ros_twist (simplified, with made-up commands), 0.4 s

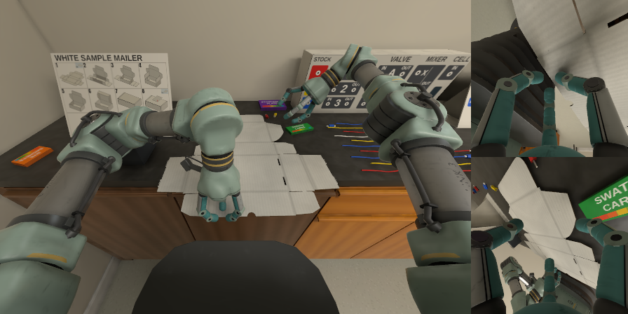R 664 -201 89, 0 68 -73, -81 -43 -40, 87, tips 0 -51 146, 45 26 146, -45 26 146. L 296 32 16, -18 0 -98, 98 1 -18, 21, tips 0 18 146, 16 -10 147, -16 -9 147. Base. Head 0 43. Camera 110 -1 380, 73 0 -69, 0 -100 0

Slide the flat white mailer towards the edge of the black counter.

right_twist: {linear: {x: 0.017, y: 0.024, z: -0.041}, angular: {x: 0.08, y: -0.05, z: 0.05}}
right_gripper: {position: 0.088}
right_thumb: {thumb_x: 0.000, thumb_y: -0.002, thumb_z: 0.000}
right_index: {index_x: 0.000, index_y: 0.000, index_z: 0.000}
right_middle: {middle_x: 0.000, middle_y: 0.000, middle_z: 0.000}
left_twist: {linear: {x: -0.001, y: -0.001, z: -0.032}, angular: {x: 0.00, y: 0.00, z: 0.00}}
left_gripper: {position: 0.023}
left_thumb: {thumb_x: 0.000, thumb_y: 0.000, thumb_z: 0.000}
left_index: {index_x: 0.000, index_y: 0.000, index_z: 0.000}
left_middle: {middle_x: 0.000, middle_y: 0.000, middle_z: 0.000}
cmd_vel: {linear: {x: 0.000, y: 0.000}, angular: {z: 0.000}}
head: {pan: 0.00, tilt: 0.00}
